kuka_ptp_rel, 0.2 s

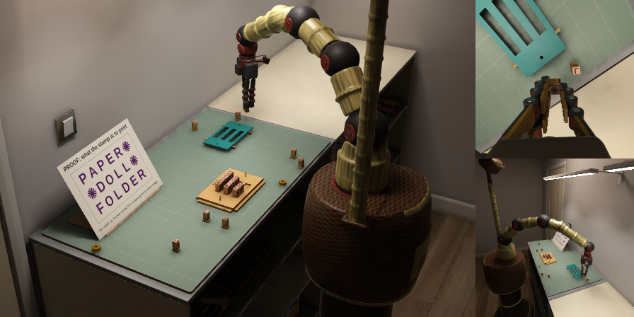R joints 34 44 23 53 0 60 -89, 664 -426 1016, 0 0 -100, 82 -58 0, 15. Torso joints 328. Base. Camera -510 1759 2228, 42 -75 -51, -87 -49 0

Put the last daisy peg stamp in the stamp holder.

PTP_REL {A1 -1.88, A2 -6.72, A3 3.69, A4 7.12, A5 -0.24, A6 -4.09, A7 -1.08}
GRIP(9.5)
